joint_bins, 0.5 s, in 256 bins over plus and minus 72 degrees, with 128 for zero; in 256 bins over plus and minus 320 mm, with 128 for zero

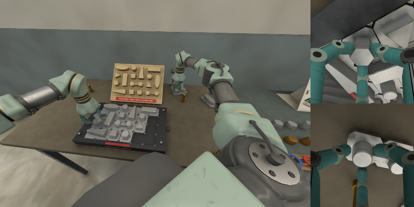R joints 90 52 -97 44 -116 102 -94, 563 -556 9, -1 0 -100, -58 -81 0, 40, tips 0 -28 147, 24 14 147, -24 14 146. L joints 92 12 -94 75 -121 107 -11, 558 31 36, -2 2 -100, 77 -64 -2, 27, tips 0 22 145, 19 -10 146, -19 -11 146. Torso joints 323. Base. Camera 95 -48 493, 61 -40 -69, -55 -84 0

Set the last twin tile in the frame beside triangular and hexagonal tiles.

128 127 128 126 128 128 127 24 128 133 128 123 125 128 132 126 128 129 128 128 128 128 129 128 50 128 139 134 142 120 139 114 120 139 128 128 128 128
